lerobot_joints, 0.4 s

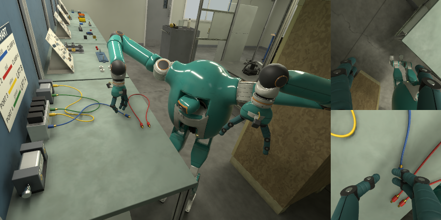R joints 74 114 -57 138 105 -76 -132, 310 -355 76, -1 0 -100, -100 3 1, 26, tips 0 -22 145, 12 21 147, -12 21 147. L joints 126 88 -80 113 -61 100 -35, 403 266 243, 0 0 -100, 0 -100 0, 126, tips 0 75 145, 12 -74 147, -12 -74 147. Torso joints 444. Base. Camera 969 201 629, -78 -33 -53, -46 88 12
{"right_j1.pos": 74.2, "right_j2.pos": 113.9, "right_j3.pos": -56.6, "right_j4.pos": 138.1, "right_j5.pos": 104.7, "right_j6.pos": -76.1, "right_j7.pos": -132.3, "right_grip.pos": 20, "right_thumb_x.pos": 0.0, "right_thumb_y.pos": -21.9, "right_thumb_z.pos": 145.5, "right_index_x.pos": 11.5, "right_index_y.pos": 20.8, "right_index_z.pos": 146.7, "right_middle_x.pos": -11.5, "right_middle_y.pos": 21.2, "right_middle_z.pos": 146.9, "left_j1.pos": 126.4, "left_j2.pos": 88.0, "left_j3.pos": -79.8, "left_j4.pos": 112.8, "left_j5.pos": -61.4, "left_j6.pos": 100.3, "left_j7.pos": -35.4, "left_grip.pos": 100, "left_thumb_x.pos": 0.0, "left_thumb_y.pos": 75.1, "left_thumb_z.pos": 145.4, "left_index_x.pos": 11.5, "left_index_y.pos": -74.1, "left_index_z.pos": 146.5, "left_middle_x.pos": -11.5, "left_middle_y.pos": -74.1, "left_middle_z.pos": 146.5, "t1.pos": 444.3, "forward.pos": 0.0, "left.pos": 0.0, "turn_left.pos": 0.0}

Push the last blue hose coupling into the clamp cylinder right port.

{"right_j1.pos": 74.0, "right_j2.pos": 113.6, "right_j3.pos": -56.9, "right_j4.pos": 137.3, "right_j5.pos": 104.5, "right_j6.pos": -76.0, "right_j7.pos": -132.8, "right_grip.pos": 20, "right_thumb_x.pos": 0.0, "right_thumb_y.pos": -21.9, "right_thumb_z.pos": 145.4, "right_index_x.pos": 11.5, "right_index_y.pos": 20.7, "right_index_z.pos": 146.7, "right_middle_x.pos": -11.5, "right_middle_y.pos": 21.6, "right_middle_z.pos": 147.1, "left_j1.pos": 126.3, "left_j2.pos": 87.2, "left_j3.pos": -79.9, "left_j4.pos": 112.2, "left_j5.pos": -61.5, "left_j6.pos": 100.3, "left_j7.pos": -35.2, "left_grip.pos": 100, "left_thumb_x.pos": 0.0, "left_thumb_y.pos": 75.1, "left_thumb_z.pos": 145.4, "left_index_x.pos": 11.5, "left_index_y.pos": -74.1, "left_index_z.pos": 146.5, "left_middle_x.pos": -11.5, "left_middle_y.pos": -74.1, "left_middle_z.pos": 146.5, "t1.pos": 444.3, "forward.pos": -28.7, "left.pos": 22.6, "turn_left.pos": -3.5}
